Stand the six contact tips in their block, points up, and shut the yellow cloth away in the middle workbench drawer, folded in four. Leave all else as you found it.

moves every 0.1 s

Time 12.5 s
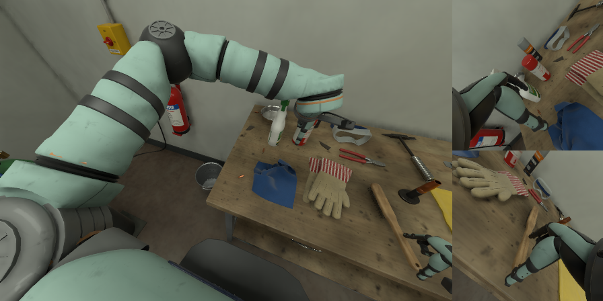C549 R622621262500600500537500593060t513489603i513588604m505536562e623537182 L553581341499600500455499411046t513503604i513424603m505463562e471520325 E522546

L493514509504514502500t500488487i500509488
L493515509504515501500t500489490i500510494
L493514510504515501500t501489495i501510497
L494515509504515502500t501489498i501509499
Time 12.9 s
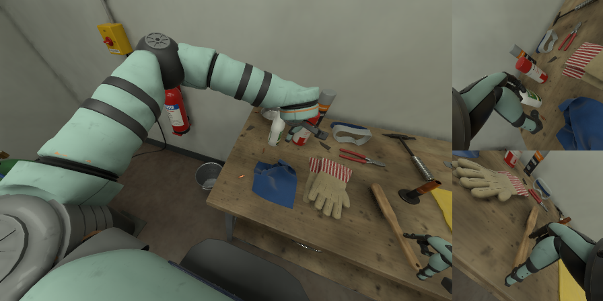C549 R622621262500600500537500593060t513489603i513588604m505536562e623537182 L551588346497600507436503423026t513488591i513436592m505463562e466525328 E522546

L494516508505514502500t501489499
L493515508505514501500i501505500
L492515508504515501500t500501499i501504498
L493515509504515502500t499507500i500501500
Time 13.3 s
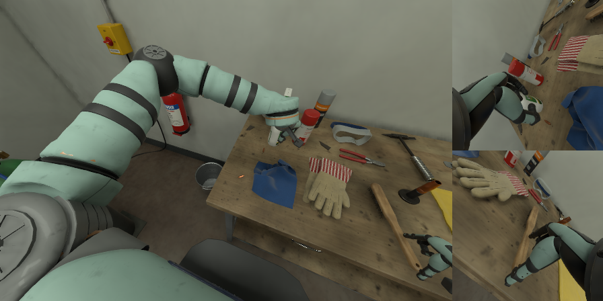C549 R622621262500600500537500593060t513489603i513588604m505536562e623537182 L549596351496599515420506440012t514478590i514443591m505464562e461530330 E522546

L494515509504515502500t500501500i500501500
L494515509504515501500t500498500
L494515509504515501500
L493516509504514502500t500497500i500502500
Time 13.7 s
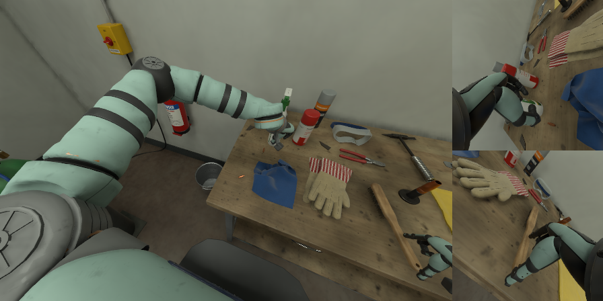C549 R622621262500600500537500593060t513489603i513588604m505536562e623537182 L547603355498598522408507461013t514479590i514444591m505464562e457535332 E522546

L492516509505514502500t501492497i502510496m500500498
L492514509505515501500t500499500i500501500m500500501
L492514509504515501500t500500501i499498501m500500501e498504501
L493515508504515502500i499495502m500500501e504497499
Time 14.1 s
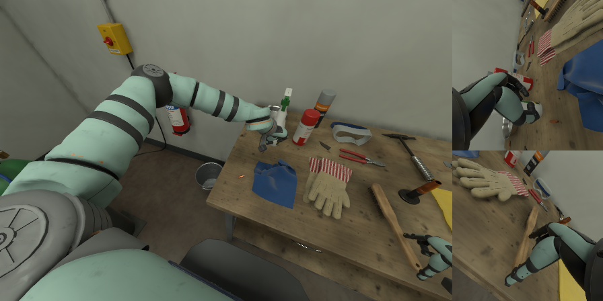C549 R622621262500600500537500593060t513489603i513588604m505536562e623537182 L545610360501596529402506483008t514476590i515447591m505464562e455538333 E522546

L494516508504514502500e509493498
L494515507504514502500e515490496
L495517504503515502500e530480492
Re499502499 L494514507504513501500e550469481
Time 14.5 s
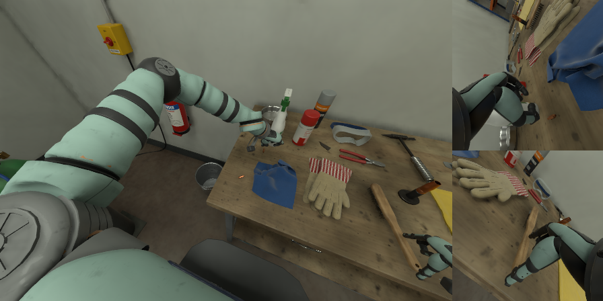C549 R622621262500600500537500593060t513489603i513588604m505536562e623539182 L544619363505594534400503507010t514477591i515444592m505464562e463533330 E522546

L492510512505512501500e544481482
L492509511505513501500e523501492
L491514507504514502500e509513499
L492512506503511502500e504514502
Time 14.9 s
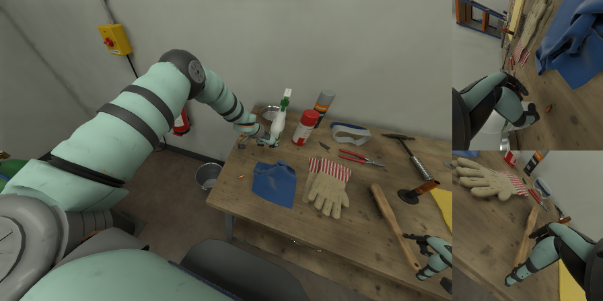C549 R622621262500600500537500593060t513489603i513588604m505536562e623539182 L541624368511591539404500527011t514477591i515444592m505464562e474530326 E522546

L494508504502507501500e502511501
L497504502501504501500e502507501
Le501503500
L499499498
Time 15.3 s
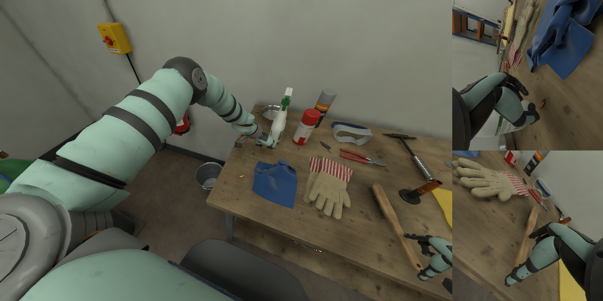C549 R622620261500600500537500593060t513489603i513588604m505536562e623537182 L541626369512591539406498534011t514477591i515444592m505464562e475533326 E522546

hold
hold
hold
L498498499
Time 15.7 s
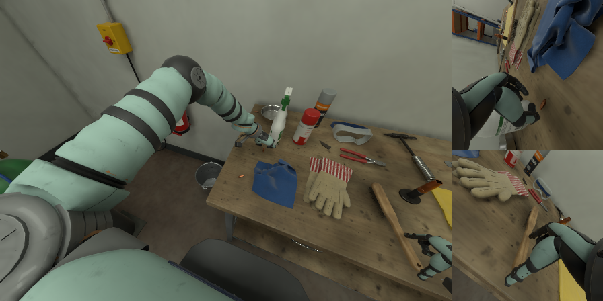C549 R622620261500600500537500593060t513489603i513588604m505536562e623536182 L541626369512591540406498534011t514477591i515444592m505464562e475532326 E522546

L497497499
hold
hold
L499501500
